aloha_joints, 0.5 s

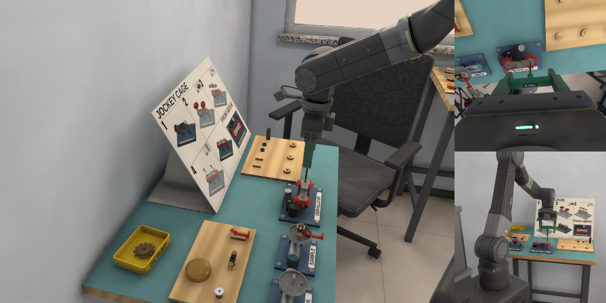R joints -12 32 90 0 58 167, 530 30 138, 0 0 -100, 42 -91 0, 75. Torso joints 423. Base. Camera 152 750 635, 57 -63 -53, -74 -68 1
[-0.202, 0.560, 1.567, -0.001, 1.017, 2.908, 0.68, 0.423, 0.000, 0.000, 0.000]

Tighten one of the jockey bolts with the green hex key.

[-0.203, 0.561, 1.563, -0.004, 1.023, 1.869, 0.59, 0.424, 0.000, 0.000, 0.000]
